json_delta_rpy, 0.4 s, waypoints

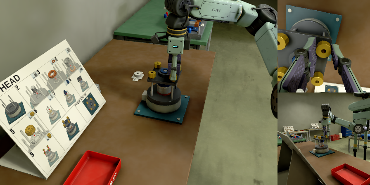R 603 -107 185, 0 0 -100, -17 98 0, 26. Base. Camera 451 713 643, 28 -79 -55, -95 -32 -1

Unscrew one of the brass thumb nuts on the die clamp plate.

{"arm": {"position": {"x": -0.2, "y": 1.0, "z": -0.1}, "rotation": {"roll": 0.0, "pitch": 0.0, "yaw": 51.3}, "grip": 0.15}, "base": {"forward": -0.1, "left": -0.1, "turn_left": 0.0}}
